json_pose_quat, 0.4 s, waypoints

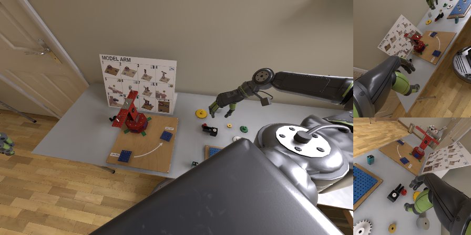R 272 -389 922, -8 10 -99, 57 82 4, 48, tips 14 15 124, 24 79 125, 6 78 125, -10 40 66, -22 40 59. L 387 327 1083, 0 0 -100, -42 91 0, 40, tips 15 -19 125, 23 -74 125, 6 -75 126, -10 -40 66, -21 -39 60. Base. Head -30 55. Camera 83 -36 1389, 50 -28 -82, -50 -87 0
{"right": {"position": [0.272, -0.389, 0.922], "rotation": [0.052, -0.297, -0.953, -0.036], "gripper": 0.048, "thumb": [0.014, 0.015, 0.124], "index": [0.024, 0.079, 0.125], "middle": [0.006, 0.078, 0.125], "ring": [-0.010, 0.040, 0.066], "little": [-0.022, 0.040, 0.059]}, "left": {"position": [0.387, 0.327, 1.083], "rotation": [0.001, -0.216, 0.976, 0.000], "gripper": 0.040, "thumb": [0.015, -0.019, 0.125], "index": [0.023, -0.074, 0.125], "middle": [0.006, -0.075, 0.126], "ring": [-0.010, -0.040, 0.066], "little": [-0.021, -0.039, 0.060]}, "base": [0.000, 0.000, 0.000], "head": [-0.520, 0.962]}

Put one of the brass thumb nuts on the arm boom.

{"right": {"position": [0.233, -0.464, 0.871], "rotation": [0.004, -0.294, -0.956, -0.005], "thumb": [0.015, 0.014, 0.124], "index": [0.023, 0.079, 0.125], "little": [-0.021, 0.040, 0.059]}, "left": {"position": [0.386, 0.327, 1.084], "thumb": [0.015, -0.018, 0.125], "index": [0.023, -0.075, 0.125]}}
